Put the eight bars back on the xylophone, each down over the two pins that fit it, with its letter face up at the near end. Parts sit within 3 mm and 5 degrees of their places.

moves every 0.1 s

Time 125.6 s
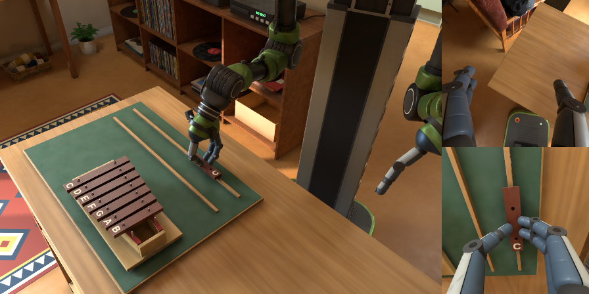C541 R487672444498600499577502564009t500487645i512513646m488513646e550630527 L591625363475581447409500542126t500575645i512426647m488426647e635631453

R501494501
R500492501t500516493i500487495m500488495
R500489500
R499485499499501500500t500517492i500486494m500486494
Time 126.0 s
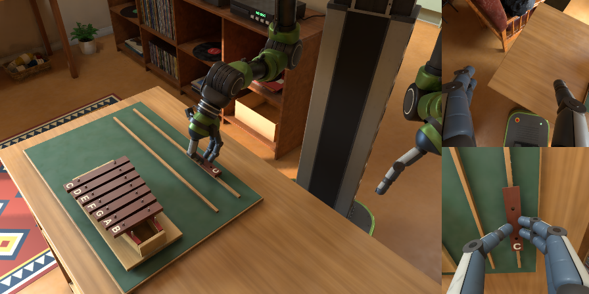C541 R487670444498600499577502564009t500487644i512513646m488513646e549630527 L591625363475581447409500542126t500575645i512426647m488426647e635631453

R496480492492505504500
R492476484483511508500t500518491i500484493m500485493
R487475472474519510500t500519490m500484493
R482475461469526510500
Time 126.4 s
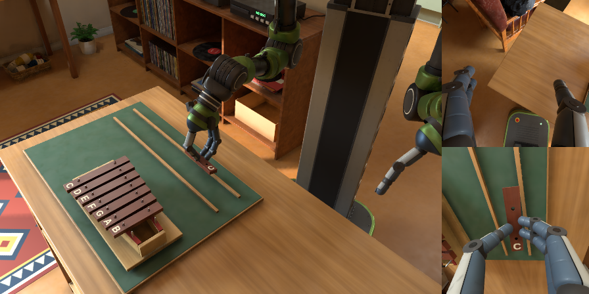C541 R484663439490598484582517554009t500487644i512513646m488513646e550630528 L591625363475581447409500542126t500575645i512426647m488426647e635631453

R479475451469532507500t500521489i500483492m500483492
R476474445471535503500
R474474441475538497500t500522488i500481491m500482491
R473474439480540492500
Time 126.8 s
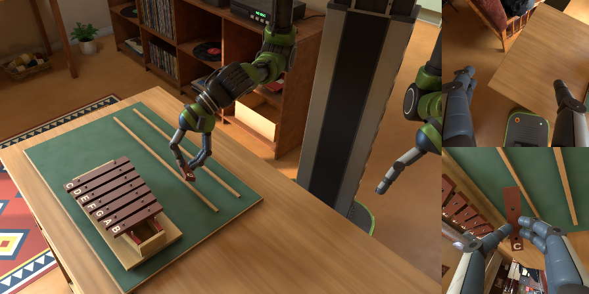C541 R476655422474588460594532511009t500487644i512513646m488513646e544631521 L591624364475581447409500542126t500575645i512426647m488426647e635631453

R472476437486541486500t500523487i500480491m500480491
R472479437493542481500
R472485438500541477500t500525486i500479490m500479490
R473490442507540475500
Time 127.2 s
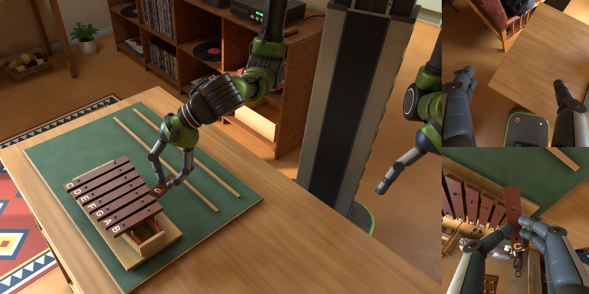C541 R466649400472589463592513462009t500488644i512513647m488514647e530628490 L591625363475581447409500542126t500575645i512426647m488426647e635631453

R476496450512535475500t500526485i500477489m500478489
R479501459515529476500
R482507468516523479500t500527484i500476488m500476488
R485512477515518482500
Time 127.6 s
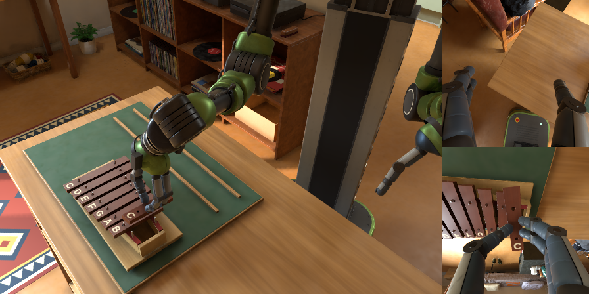C541 R458650385489598485573498432009t500488644i512513647m488513647e514609459 L591625363475581447409500542126t500575645i512426647m488426647e635631453

R489517483513513485500
R493515490509508489500
R497509496
R500504500
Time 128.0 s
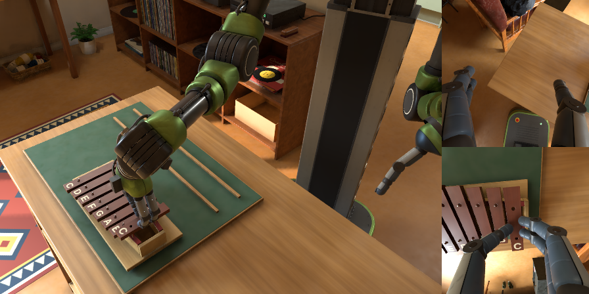C541 R455655381502600497564497423009t500488644i512514647m488514647e505592445 L591625363475581447409500542126t500575645i512426647m488426647e635631454

R501501502
hold
hold
hold
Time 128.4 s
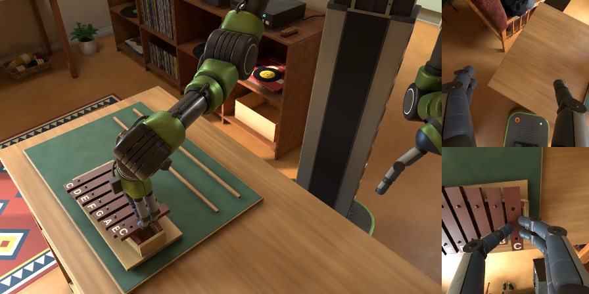C541 R455655381502600498564497423009t500488644i512514647m488514647e505592445 L591625364475581447409500542126t500575645i512426647m488426647e635631454

R500500501500501500500
R500500502
R499501502
R499503503
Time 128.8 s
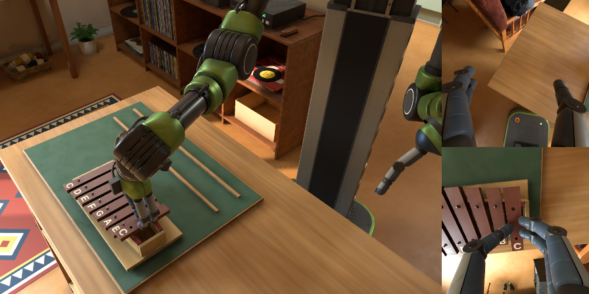C541 R455656381502600498563497423009t500488644i512514647m488514647e505592445 L591625363475581447409500542126t500575645i512426647m488426647e635631454

R500505502
R500506502
R501506501
R500506501
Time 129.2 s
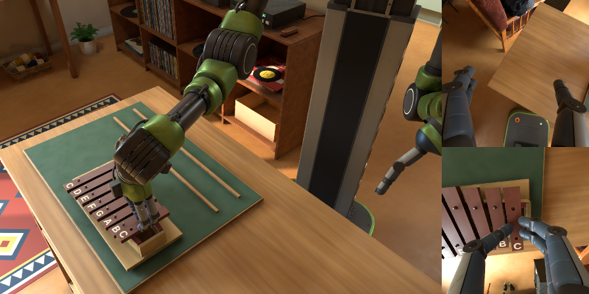C541 R455658381502600498563497423009t500488644i512514647m488514647e505591445 L591625363475581447409500542126t500575645i512426647m488426647e635631454

R501506501
R501506501
R500505501
R500505501
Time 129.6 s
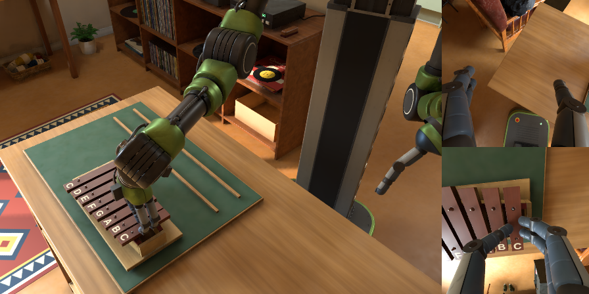C541 R455660381502600498563497423009t500488644i512514647m488514647e504591445 L591625363475581447409500542126t500575645i512426647m488426647e635631454

R500505502
hold
R501501502
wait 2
R501499502t500526485i500477489m500478489
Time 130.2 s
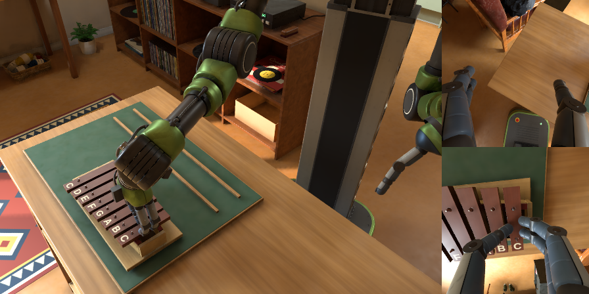C541 R455661381502600497563496423009t500488644i512514647m488514647e504590444 L591625363475581447409500542126t500575645i512426647m488426647e635631454

R501496502t500516492i500486493m500486493
R501490502t500501499i500498498m500499498
R500482501t500493502i500505500m500505500
R500476501t500492502m500506501
